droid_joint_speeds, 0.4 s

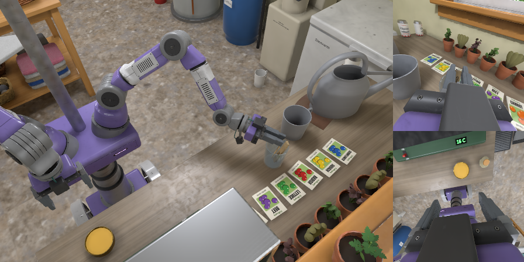R joints -33 18 -12 80 -15 90 22, 426 -106 318, 0 0 -100, 0 -100 0, 94. L joints 56 33 23 102 -6 -43 -25, 562 567 149, 85 50 -17, 51 -86 0, 17. Torso joints 230. Camera 921 -4 1029, -52 32 -79, 57 82 -4

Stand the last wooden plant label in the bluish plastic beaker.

[0.00, 0.00, 0.00, 0.00, 0.00, 0.00, 0.00, 0.00, 0.01, 0.12, -0.02, -0.02, -0.06, -0.09, 0.01, 0.71, 0.000]
